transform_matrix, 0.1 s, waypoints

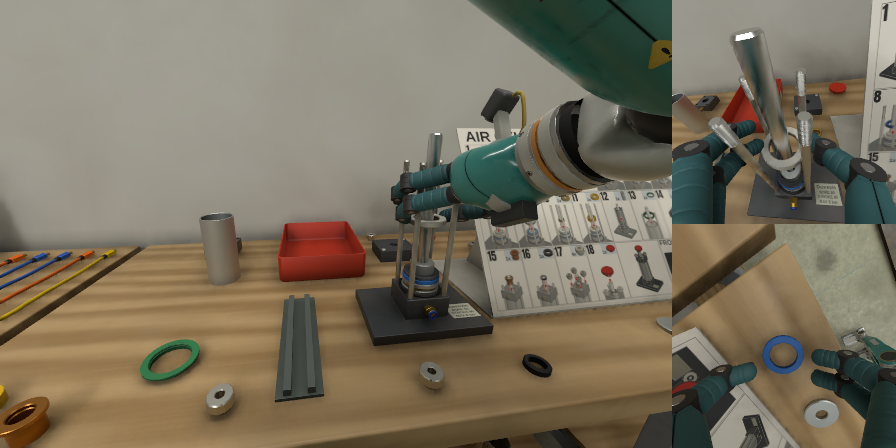R 409 -618 25, 0 0 -100, -87 50 0, 52, tips 0 -35 132, 12 34 133, -12 34 133. L 500 -182 157, 87 12 -48, 2 -98 -20, 46, tips 0 30 146, 12 -38 147, -12 -29 148. Base. Head -9 17. Camera 201 -14 239, 94 -14 -30, -15 -99 0
right matrix: -0.498 -0.867 -0.002 0.409 -0.867 0.498 -0.003 -0.618 0.004 0.000 -1.000 0.025; gripper: 0.052; thumb: 0.000 -0.035 0.132; index: 0.012 0.034 0.133; middle: -0.012 0.034 0.133
left matrix: 0.498 0.022 0.867 0.500 -0.163 -0.979 0.119 -0.182 0.852 -0.200 -0.484 0.157; gripper: 0.046; thumb: 0.000 0.030 0.146; index: 0.012 -0.038 0.147; middle: -0.012 -0.029 0.148
base: 0.000 0.000 0.000
head: -0.151 0.300

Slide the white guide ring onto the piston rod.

right matrix: -0.498 -0.867 -0.002 0.409 -0.867 0.498 -0.003 -0.619 0.004 0.000 -1.000 0.024; gripper: 0.051; middle: -0.012 0.033 0.132
left matrix: 0.498 0.021 0.867 0.500 -0.163 -0.980 0.118 -0.183 0.852 -0.200 -0.485 0.113; gripper: 0.032; thumb: 0.000 0.021 0.144; index: 0.012 -0.039 0.146; middle: -0.012 -0.018 0.146
base: 0.001 0.001 0.000
head: -0.168 0.301
